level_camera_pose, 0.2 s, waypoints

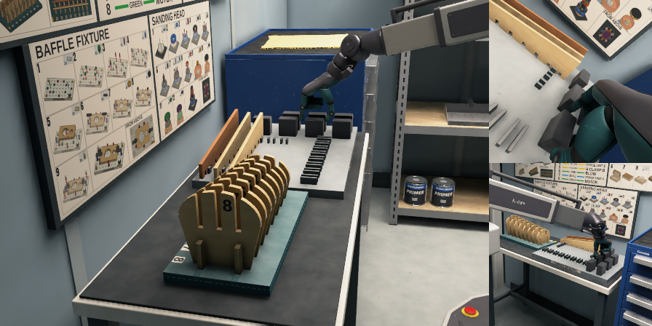R 192 436 1486, 0 100 0, -97 0 26, 38, tips 15 8 122, 16 87 123, 6 36 87, -8 31 78, -18 33 71. Base. Camera 518, -1 36 93, 100 4 0
R548609622500600500403500526038t500500500i500500500m500500500r500500500l500500500 B500500500

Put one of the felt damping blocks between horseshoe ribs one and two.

R548610621500600500403500526038r500500499
